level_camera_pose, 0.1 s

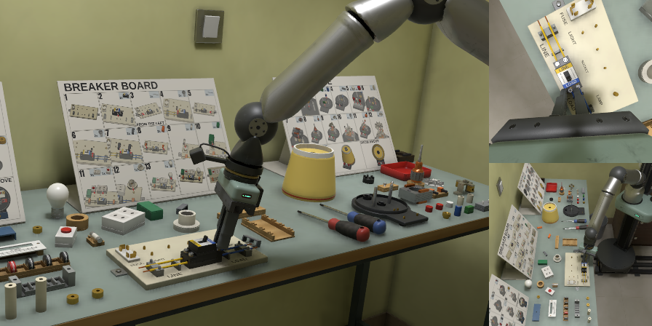R -3 446 1070, -19 98 -5, -27 0 96, 13. Camera 500, 2 27 96, 100 -9 0
R499612517481598495473500596013

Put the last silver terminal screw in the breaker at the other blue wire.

R499610517480598495473500596013
